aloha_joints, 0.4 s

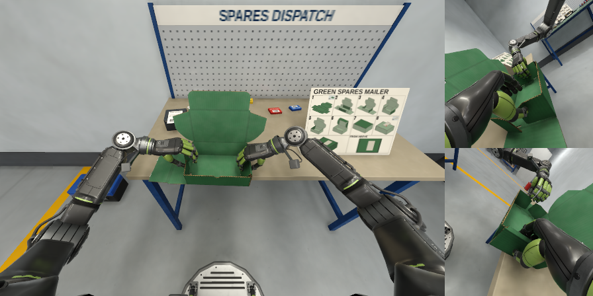R joints 47 39 -46 93 94 -71 -50, 471 -103 41, 2 20 -98, 7 98 20, 19, tips 13 33 122, 21 66 124, 4 68 124, -12 67 120, -27 67 109. L joints 32 36 -21 91 106 -76 -62, 470 130 86, 5 -53 -85, -8 84 -53, 41, tips 15 -19 124, 21 -74 126, 4 -75 125, -12 -75 122, -28 -77 109. Torso joints 441. Base. Head 0 45. Camera 103 0 532, 71 0 -71, 0 -100 0
[0.567, 0.628, -0.364, 1.596, 1.841, -1.330, -1.084, 0.43, 0.015, -0.019, 0.124, 0.021, -0.074, 0.126, 0.004, -0.075, 0.125, -0.012, -0.075, 0.122, -0.028, -0.077, 0.109, 0.819, 0.676, -0.800, 1.630, 1.634, -1.233, -0.879, 0.20, 0.013, 0.033, 0.122, 0.021, 0.066, 0.124, 0.004, 0.068, 0.124, -0.012, 0.067, 0.120, -0.027, 0.067, 0.109, 0.441, 0.000, 0.000, 0.000, -0.001, 0.787]

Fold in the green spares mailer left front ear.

[0.595, 0.606, -0.382, 1.563, 1.845, -1.357, -1.104, 0.40, 0.014, -0.022, 0.124, 0.021, -0.075, 0.126, 0.004, -0.075, 0.125, -0.012, -0.075, 0.121, -0.028, -0.077, 0.109, 0.811, 0.670, -0.807, 1.615, 1.630, -1.233, -0.894, 0.05, 0.015, 0.064, 0.108, 0.020, 0.047, 0.117, 0.004, 0.057, 0.120, -0.012, 0.062, 0.119, -0.027, 0.068, 0.109, 0.440, 0.000, 0.000, 0.000, -0.002, 0.787]
